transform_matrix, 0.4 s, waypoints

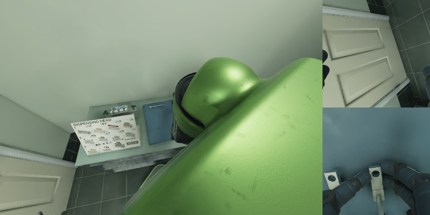R 286 -658 29, 3 3 -100, 64 77 4, 11, tips 0 -15 145, 12 13 146, -12 13 146. L 427 421 110, 68 18 -71, -68 -18 -71, 126, tips 0 75 145, 12 -74 147, -12 -74 147. Base. Head -52 55. Camera 77 -58 919, 35 -45 -82, -79 -61 0
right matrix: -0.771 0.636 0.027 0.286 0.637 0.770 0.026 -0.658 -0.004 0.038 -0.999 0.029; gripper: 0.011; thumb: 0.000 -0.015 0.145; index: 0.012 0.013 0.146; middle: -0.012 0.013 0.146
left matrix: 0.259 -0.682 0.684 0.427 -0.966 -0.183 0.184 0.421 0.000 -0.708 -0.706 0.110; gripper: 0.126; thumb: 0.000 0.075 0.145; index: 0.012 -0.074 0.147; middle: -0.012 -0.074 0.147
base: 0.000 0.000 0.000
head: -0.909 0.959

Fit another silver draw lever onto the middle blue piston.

right matrix: -0.771 0.636 0.037 0.286 0.637 0.771 0.013 -0.657 -0.020 0.034 -0.999 0.035; gripper: 0.000; thumb: 0.000 -0.001 0.139; index: 0.012 0.003 0.143; middle: -0.012 0.002 0.142
left matrix: 0.260 -0.682 0.684 0.427 -0.966 -0.184 0.183 0.421 0.000 -0.708 -0.706 0.110
head: -0.907 0.959
